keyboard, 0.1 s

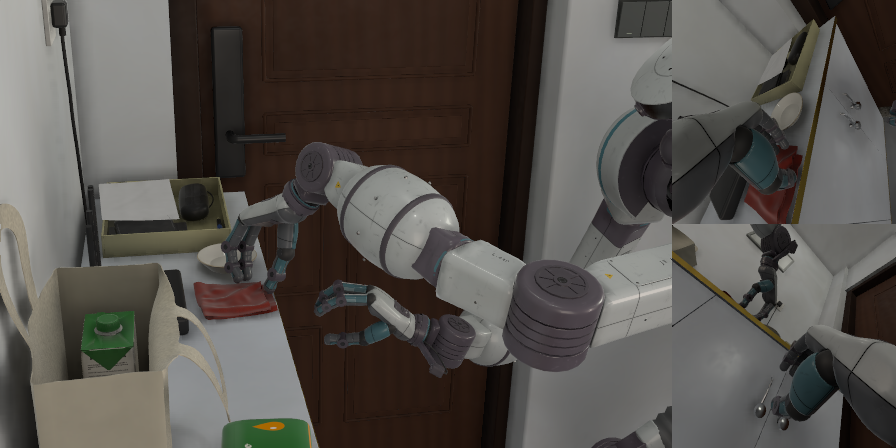R -2 875 1648, -96 27 -1, -27 -96 -1, 48, tips 21 24 153, 30 92 154, 6 93 154. L -127 697 1482, -19 97 -15, 79 6 -61, 38, tips 21 -29 153, 30 -87 155, 6 -87 155. Camera 1679, 1 37 93, 100 -1 0

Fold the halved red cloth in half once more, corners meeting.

L> f1
